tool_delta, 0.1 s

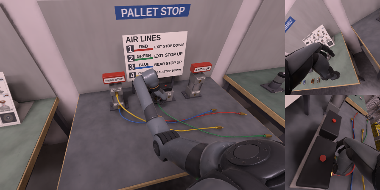R 90 579 574, -27 96 6, 96 27 -4, 3, tips 14 33 106, 25 60 110, 6 45 63, -14 43 56. L -512 330 85, 0 100 0, 47 0 -88, 38, tips 17 -9 123, 27 -84 125, 6 -44 75, -13 -40 67. Base. Head -28 42. Camera 619, 0 67 74, 100 0 0

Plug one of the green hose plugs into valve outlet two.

R501499501500500500503t500497500i500501499m500500501r500500500 L500499500500500500501t500500500i500500500m500500500r500500500 E500500
